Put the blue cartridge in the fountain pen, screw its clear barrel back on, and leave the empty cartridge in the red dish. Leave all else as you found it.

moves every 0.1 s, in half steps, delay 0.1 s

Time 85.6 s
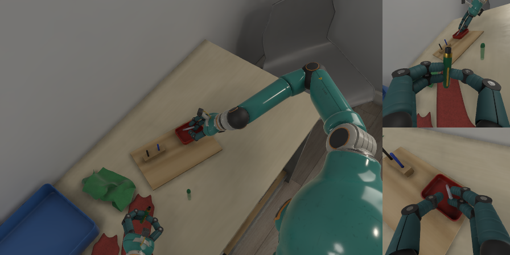C558 R492805437434570528534494594012t500484645i512517646m488511645e595756456 L455784348505534594590540481007t500514629i512489630m488489630e499797244

hold
hold
Rm500501500
hold
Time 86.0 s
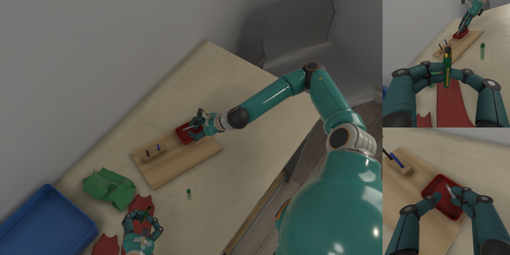C558 R492805437434570528534494594017t500482646i512517646m488516647e595756456 L455784348505534594590540481007t500514629i512489630m488489630e499797244

hold
hold
hold
R504498499t500497500i500502500m500502500
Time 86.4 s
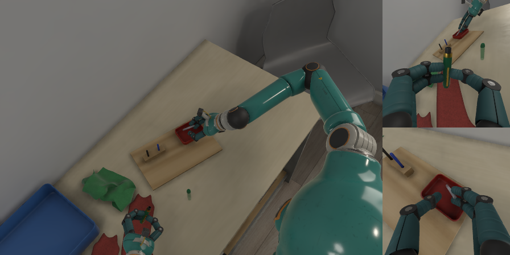C558 R492805437434570528534494594017t500482646i512517646m488517646e595756456 L455784348505534594590540481007t500514629i512489630m488489630e499797244

R509496498
R516492495t500498500m500502500
R520488493
R517480492499500496500
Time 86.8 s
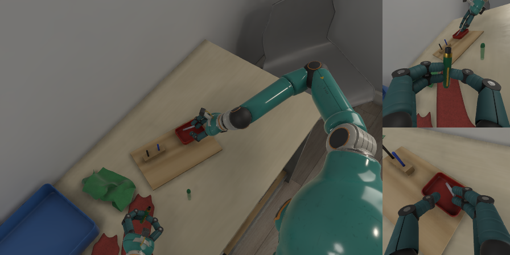C558 R494804436434570528534494594022t500480646i512519646m488519647e597755456 L455784348505534594590540481007t500514629i512489630m488489630e499797244

R507472492497500490500
R488462491495502484500
R470460490492504476500
R449464483488502471500
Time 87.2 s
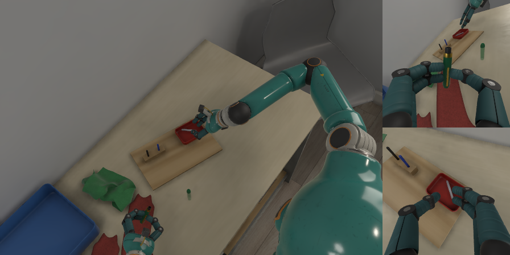C558 R495798435439575527534494594022t500480646i512519646m488519647e595751457 L455784348505534594590540481007t500514629i512489630m488489630e499797244

R434470477487502470500t500501500
R424474473487502467500t500506498i500496499m500496499
R418476469487500467500t500502500i500498500m500498500
R420480465486500468500t500507498i500495499m500495499
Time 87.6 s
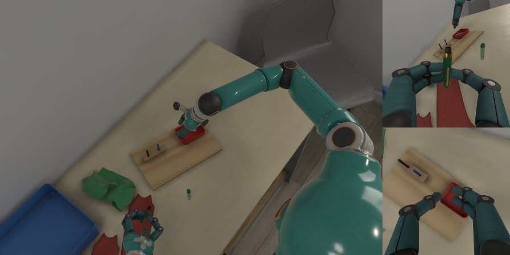C558 R482792430458588521535494594020t500481645i512519646m488518646e573749452 L455784348505534594590540481007t500514629i512489630m488489630e499797244

R426486463484500469500t500499501i500500501m500500501
R437492468485500471500
R448500472485500471500
R461508479486498473500t500498500m500501500
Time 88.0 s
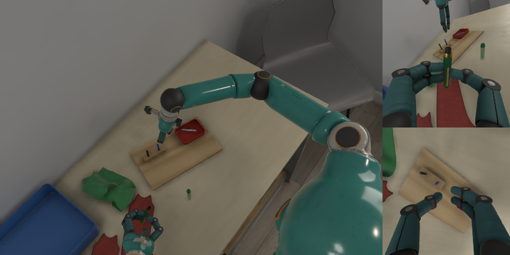C558 R466789422483598509533497594016t500483645i512517647m488517647e549745438 L455784348505534594590540481007t500514629i512489630m488489630e499797244

R473512485489498476500
R485514494492500483500
R493514498495500491500
R497510500498500497500
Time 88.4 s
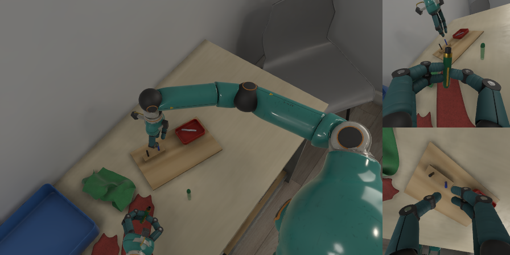C558 R462791418498600501531499595018t500482645i512517647m488517647e536742425 L455785348505534594590540481007t500513629i512489630m488489630e499797244

hold
hold
hold
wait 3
R501510502t500502499i500497499m500498499
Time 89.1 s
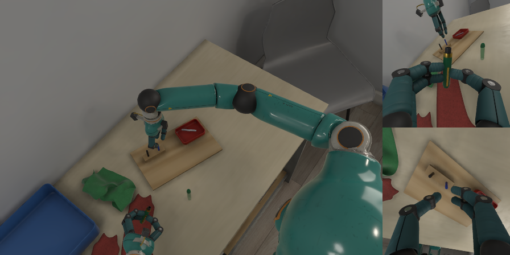C558 R461792418500600500531500595018t500482645i512517647m488517647e535742424 L455784348505534594590540481007t500513629i512489630m488489630e499797244

R501520502t500507498i500494498m500494498
R501532502t500502499i500497499m500498499
R502536499t500507498i500494498m500494498
R502532499t500497501i500502501m500502501
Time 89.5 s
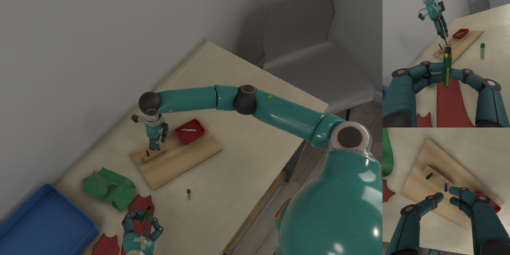C558 R462797418500600500531500595010t500486644i512513646m488514645e536744424 L455784348505534594590540481007t500513629i512489630m488489630e499797244

R500524500i500503501
Rt500496502
R500504500
hold
